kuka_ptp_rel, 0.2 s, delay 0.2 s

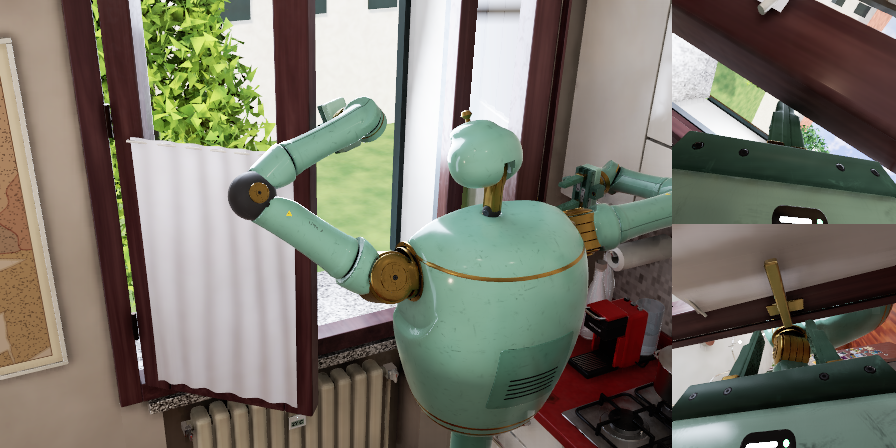R joints 61 103 -70 103 -44 129 -56, 222 -375 1621, -24 97 0, 0 1 -100, 55. L joints 153 54 -93 127 -132 110 141, 370 226 1835, 92 7 -39, 36 24 90, 0. Torso joints 756. Camera -1184 898 2423, 82 -37 -44, -42 -91 0

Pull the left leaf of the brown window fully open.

R: PTP_REL {A1 0.00, A2 -0.03, A3 0.07, A4 0.13, A5 0.16, A6 -0.26, A7 0.23}
L: PTP_REL {A1 0.08, A2 10.74, A3 5.99, A4 3.53, A5 6.46, A6 -4.20, A7 -4.22}
